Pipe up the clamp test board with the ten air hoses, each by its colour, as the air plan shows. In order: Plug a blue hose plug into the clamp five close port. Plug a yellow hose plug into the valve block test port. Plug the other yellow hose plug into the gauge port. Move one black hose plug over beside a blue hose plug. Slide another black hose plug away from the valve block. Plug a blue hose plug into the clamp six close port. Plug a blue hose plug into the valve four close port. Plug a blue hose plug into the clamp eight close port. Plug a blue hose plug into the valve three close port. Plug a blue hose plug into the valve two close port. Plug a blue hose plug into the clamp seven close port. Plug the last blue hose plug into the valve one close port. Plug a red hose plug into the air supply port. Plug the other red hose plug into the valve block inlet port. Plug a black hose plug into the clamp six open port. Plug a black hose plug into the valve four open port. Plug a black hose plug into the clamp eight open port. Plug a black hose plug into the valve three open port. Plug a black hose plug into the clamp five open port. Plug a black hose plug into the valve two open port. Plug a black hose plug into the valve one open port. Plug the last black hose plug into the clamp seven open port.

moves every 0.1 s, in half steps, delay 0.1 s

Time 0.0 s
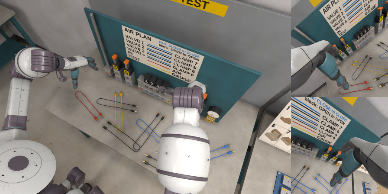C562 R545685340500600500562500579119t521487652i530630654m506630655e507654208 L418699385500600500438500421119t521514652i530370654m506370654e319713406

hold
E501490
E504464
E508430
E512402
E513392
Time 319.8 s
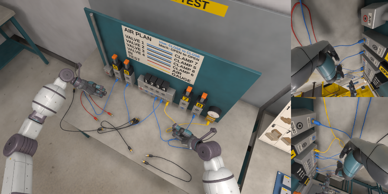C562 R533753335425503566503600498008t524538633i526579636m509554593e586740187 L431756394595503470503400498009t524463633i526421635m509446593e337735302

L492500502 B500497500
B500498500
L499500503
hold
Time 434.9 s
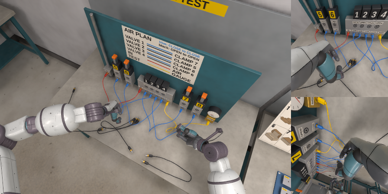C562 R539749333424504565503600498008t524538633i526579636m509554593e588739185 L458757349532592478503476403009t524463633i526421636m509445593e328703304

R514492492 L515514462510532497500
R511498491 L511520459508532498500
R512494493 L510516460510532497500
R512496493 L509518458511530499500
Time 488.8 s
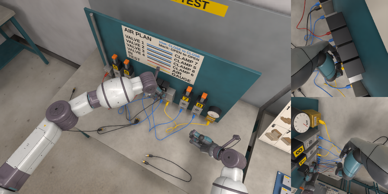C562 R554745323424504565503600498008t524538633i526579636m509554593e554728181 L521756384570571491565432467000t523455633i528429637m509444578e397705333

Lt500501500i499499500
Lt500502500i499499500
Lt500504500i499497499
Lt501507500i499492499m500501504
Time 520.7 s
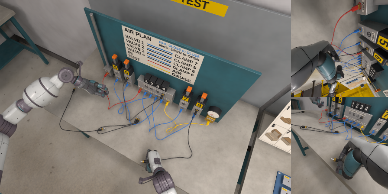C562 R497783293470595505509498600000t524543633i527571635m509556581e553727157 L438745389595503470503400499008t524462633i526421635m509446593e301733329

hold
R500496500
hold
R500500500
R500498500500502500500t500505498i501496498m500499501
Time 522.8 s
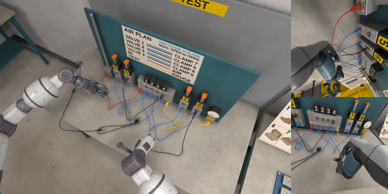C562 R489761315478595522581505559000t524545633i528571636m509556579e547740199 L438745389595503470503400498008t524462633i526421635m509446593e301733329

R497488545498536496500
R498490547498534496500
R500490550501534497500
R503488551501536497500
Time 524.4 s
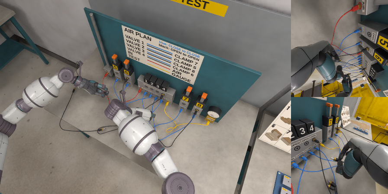C562 R496757357516595527594494466000t525545633i528571636m509556578e525703258 L438745389595503470503400499008t524462633i526421635m509446593e300732329

R525498566495528487500e428440572
R528498571493520483500e419444572
R530498570490510482500
R528496564489500483500e433482548
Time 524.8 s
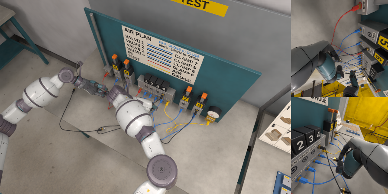C562 R502756370530594519586482453000t525545633i528571636m509556578e509693272 L438745389595503470503400499008t524462633i526421635m509446593e300732329

R523502547489496488500
R516502533493496492500
R508498518497496495500
hold
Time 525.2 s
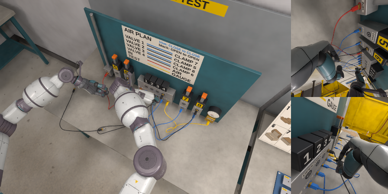C562 R506756378535593513586474455000t525545633i528571636m509556578e501693277 L438745389595503470503400498008t524462633i526421635m509446593e300733330

hold
hold
R503502510499506498500
R503504519498512496500
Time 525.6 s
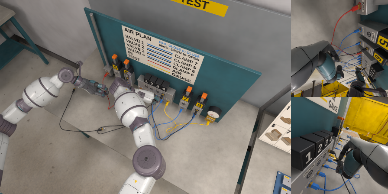C562 R507756378536592513585473455000t525545633i528571636m509556578e500693278 L438745389595503470503400498008t524462633i526421635m509446593e300733330

R503504526498514496500
R503504526498514496500
hold
R500500504
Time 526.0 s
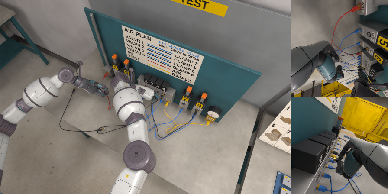C562 R507757383538592508580471448000t525545633i528571636m509556578e490696283 L438745389596503471503400499008t524462633i526421635m509446593e300733330

hold
hold
hold
R498502501499500498500
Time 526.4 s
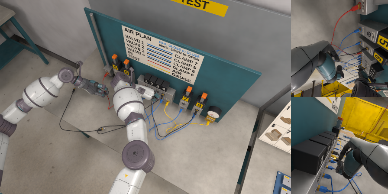C562 R507757382539592509580471448000t525545633i528571636m509556578e490696283 L438745389595503470503400498008t524462633i526421635m509446593e300733330

R500502500
R502502499
R506500499t500508497i501488493
R507502501
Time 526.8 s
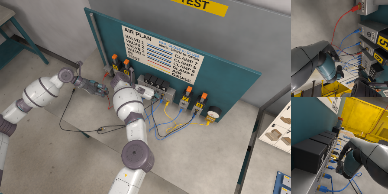C562 R508757382539592508580470448000t525544633i527571636m509556578e490696283 L438745389595503470503400499008t524462633i526421635m509446593e300733330

hold
hold
hold
hold
R502498504
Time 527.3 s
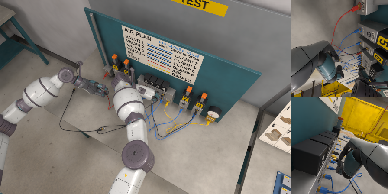C562 R508757383539592508580470448000t524544633i527571636m509556578e490697283 L438745389595503470503400499008t524462633i526421635m509446593e300733330

R504500507
R504500507
R501502506
R503500505
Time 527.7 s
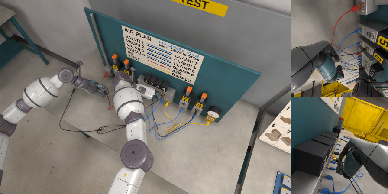C562 R509757384539592508580470448000t524544633i527571636m509556578e488697284 L438745389595503470503400499008t524462633i526421635m509446593e300733330

R504500507
R506500506
R507500508
hold
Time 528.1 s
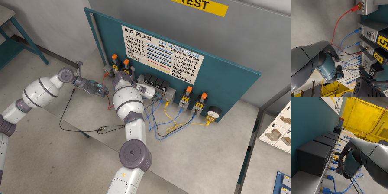C562 R509757384539592508580470448000t523545633i527571636m509556578e487697284 L438745389595503470503400498008t524462633i526421635m509446593e300733330

R506502506
R505502504
hold
hold
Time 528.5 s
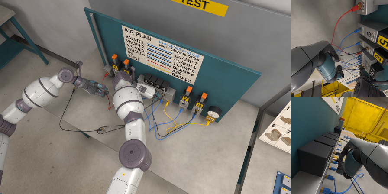C562 R510757385539592508580470448000t522545633i527571636m509556578e487697284 L438745389595503470503400498008t524462633i526421635m509446593e300733330

R502500499
R497500495
R498498492
R499496494
hold
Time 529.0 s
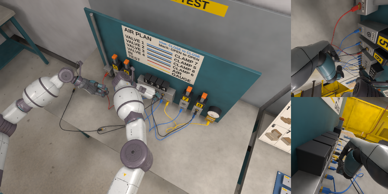C562 R509757384540591508580470448000t523544633i527571636m509556578e489697284 L438745389595503470503400499008t524462633i526421635m509446593e300733330

hold
hold
Rt503508497
hold
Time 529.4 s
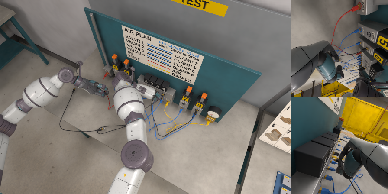C562 R509757384539592508580470448000t523544633i527571636m509556578e489697284 L438745389595503470503400499008t524462633i526421635m509446593e300733330

R499498503
R501498506
R502500508
R502500508
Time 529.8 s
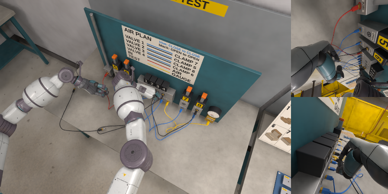C562 R509757384539592508580470448000t523544633i527570636m509556578e487697284 L438745389595503470503400498008t524462633i526421635m509446593e300733330

R502500508
R505502509
hold
hold
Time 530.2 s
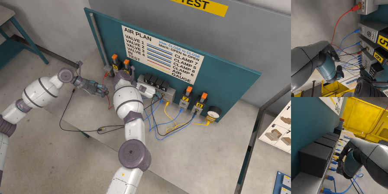C562 R509756385539592508580470448000t522544633i527570636m509556578e486697285 L438745389595503470503400498008t524462633i526421635m509446593e300733330

hold
R503502501
R500502496
R496502497
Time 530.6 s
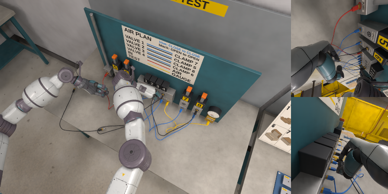C562 R509757385540591508580470448000t523544633i527570636m509556578e487697284 L438745389595503470503400498008t524462633i526421635m509446593e300733330

hold
R497498504
R502498504
R503500505
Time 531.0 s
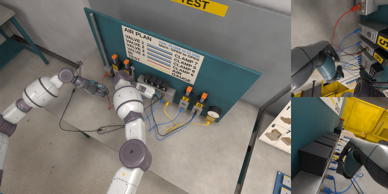C562 R509757385539592508580470448000t523544633i527570635m509556578e487697285 L438745389595503470503400498008t524462633i526421635m509446593e300733330

R504500507
hold
hold
hold
R504502503t504508497
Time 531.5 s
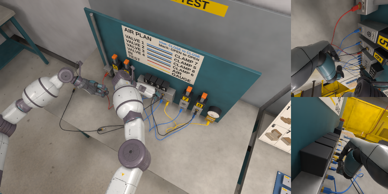C562 R509756385539592508580470448000t522544633i527570635m509556578e486698285 L438745389595503470503400498008t524462633i526421635m509446593e300733330

R503502501
R504502500
hold
R506500499
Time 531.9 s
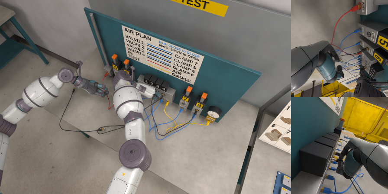C562 R509757385539592508580470448000t523544633i527570635m509556578e487698284 L438745389595503470503400498008t524462633i526421635m509446593e300733330

R506500499
R506500499
hold
hold
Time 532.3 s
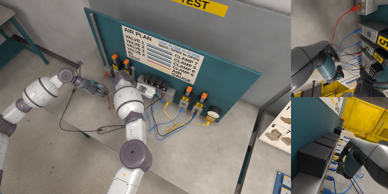C562 R510756385539592508580470448000t523544634i527569635m509556578e488697284 L438745389595503470503400498008t524462633i526421635m509446593e300733330

hold
hold
R501498502
R501496502t504509496i502490493
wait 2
R501498502
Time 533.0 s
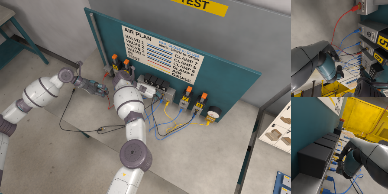C562 R510756385539592508580470448000t523544634i527569635m509556578e487697284 L438745389595503470503400499008t524462633i526421635m509446593e300733330

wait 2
R502500504
R500500504
hold
R498500505
hold
